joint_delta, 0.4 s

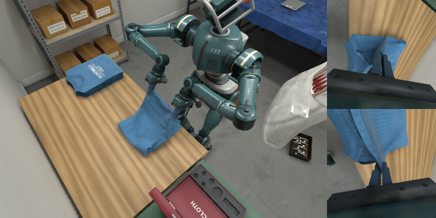R joints 87 44 -93 133 -123 88 1, 407 -131 961, 47 0 -88, 88 -1 47, 6. L joints 92 35 -98 129 -121 86 6, 411 93 961, 46 0 -89, 89 0 46, 4. Torso joints 398. Base. Camera 880 540 1871, -40 -46 -80, -76 65 0

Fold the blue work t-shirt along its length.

R554486543411584497415501 L546496546413578495406502 B500500500
